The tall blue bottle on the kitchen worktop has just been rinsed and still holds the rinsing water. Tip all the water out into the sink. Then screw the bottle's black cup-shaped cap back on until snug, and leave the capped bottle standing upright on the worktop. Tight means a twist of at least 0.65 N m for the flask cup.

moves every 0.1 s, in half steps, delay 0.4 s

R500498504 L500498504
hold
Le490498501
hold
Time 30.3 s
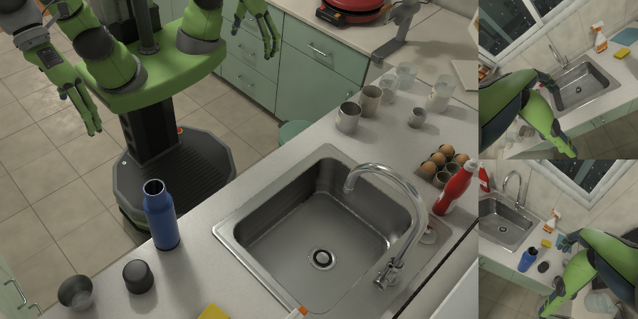C549 R416650409500600500567500426118t515472641i523610644m506610644e359591513 L509657486500600500433500574118t515527641i523390644m506390644e498589602

Le476494499
hold
L498498502e472494498
Le474494500
Le470494498
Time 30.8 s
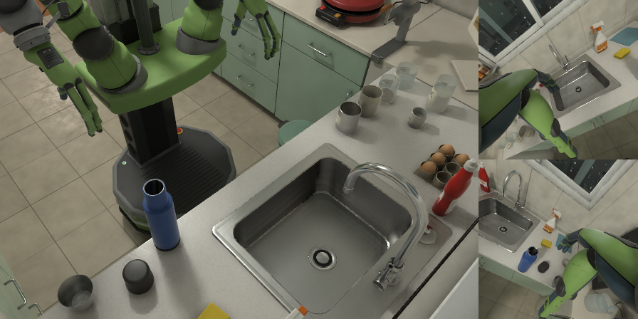C549 R416650410500600500567500426118t515472641i523610644m506610644e359592513 L509657486500600500433500574118t515527641i523390644m506390644e496589602

Le472496500
Le472496498
Le472496498
Le470496498
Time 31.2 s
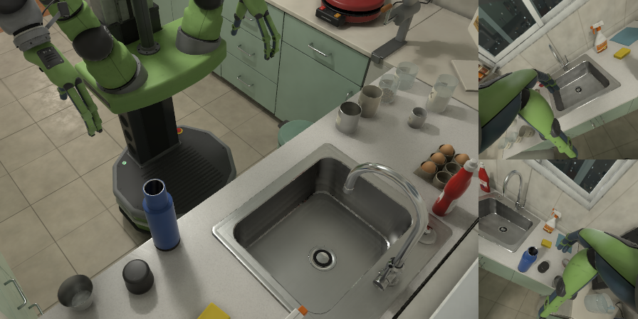C549 R416650410500600500567500426118t515472641i523610644m506610644e359591513 L509657486500600500433500574118t515527641i523390644m506390644e492588601

L500500502
L496504500498500500500e478498497
L494510496496500502500
L487520489492498504500
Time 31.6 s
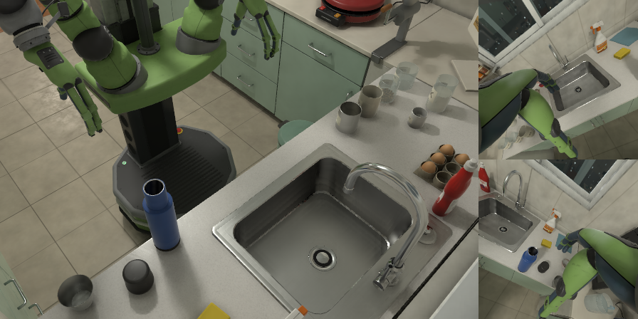C549 R416650410500600500567500426118t515472641i523610644m506610644e359591513 L509657486500600500433500574118t515527641i523390644m506390644e488587601

L481530479488498509500
L474544469485496511500
L468556460481496515500
L459568450477494517500
